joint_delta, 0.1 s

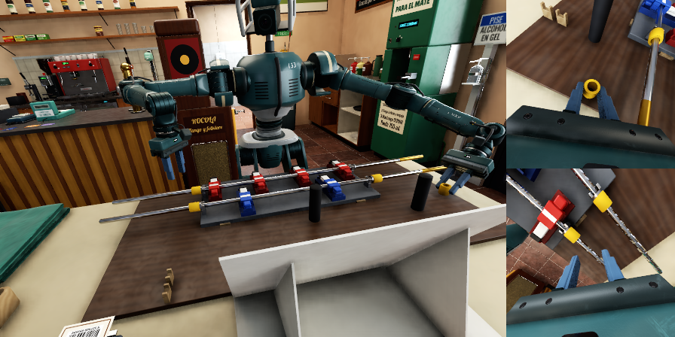R joints 103 84 -106 116 -91 86 -26, 368 -400 135, 1 -1 -100, 84 -54 1, 41. L joints 62 51 -73 35 -47 81 -105, 540 419 32, 19 -72 -67, -97 -25 0, 26. Torso joints 381. Base. Camera 1056 -256 438, -90 13 -43, 18 98 -7

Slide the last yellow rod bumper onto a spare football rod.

R500501500500500500500500 L505512500521498498513475 B500500500
